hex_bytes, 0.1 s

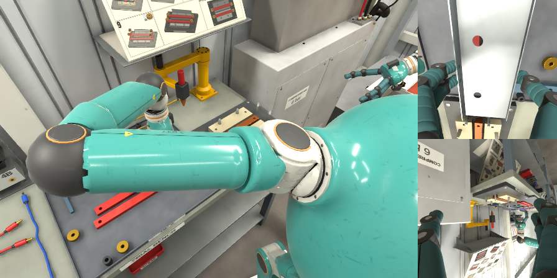R 525 532 728, -83 56 2, -2 0 -100, 126, tips 0 -75 146, 12 74 147, -12 74 147. L -128 584 472, 4 100 -3, -63 5 77, 81, tips 0 51 146, 12 -47 147, -12 -47 147. Base. Camera 683, 0 74 67, 100 0 0

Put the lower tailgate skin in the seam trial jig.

80080080080080080000080080080080080080080080080078F7F0805800800800797800800800800800800800800800800800800
